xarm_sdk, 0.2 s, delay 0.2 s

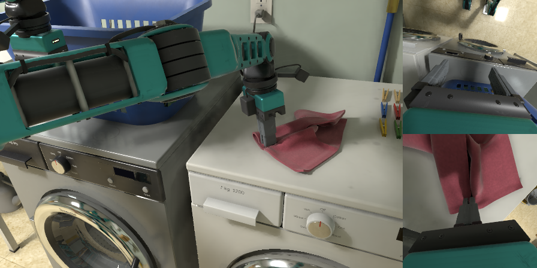R 597 -434 871, 0 -14 -99, -72 -69 10, 3. L 408 -33 1025, 0 0 -100, 0 100 0, 94. Camera -37 -595 1296, 75 39 -53, 42 -91 -8
right.set_servo_cartesian([596.5, -434.1, 871.1, 174.5, -6.0, -45.9])
right.set_gripper_position(23)
left.set_servo_cartesian([408.3, -33.0, 1024.7, -180.0, 0.0, -180.0])
left.set_gripper_position(850)

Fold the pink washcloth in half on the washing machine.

right.set_servo_cartesian([596.2, -434.6, 886.2, 174.4, -6.0, -45.9])
right.set_gripper_position(8)
left.set_servo_cartesian([408.5, -33.0, 1024.5, -180.0, 0.0, -180.0])
